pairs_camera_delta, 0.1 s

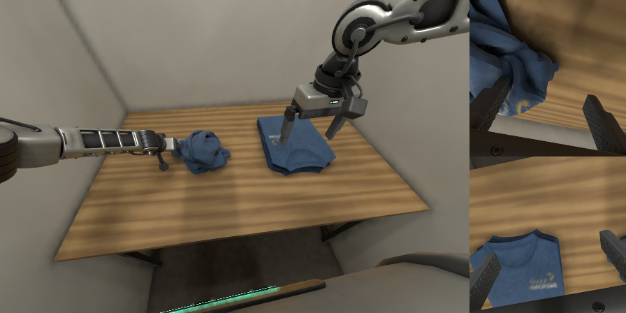R 176 -49 386, 0 64 77, -99 13 -11, 110. L -286 -37 694, -8 4 100, -99 10 -8, 82. Base. Head -10 50. Camera 572, 0 -64 -77

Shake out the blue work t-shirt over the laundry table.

R: position x=+0 y=+0 z=+0 | L: position x=-2 y=+8 z=+26 rotation rx=+0.2 ry=+0.0 rz=+0.0 | base forward=+0 left=+0 turn_left=+0.0 | head pan=+0.1 tilt=+0.2
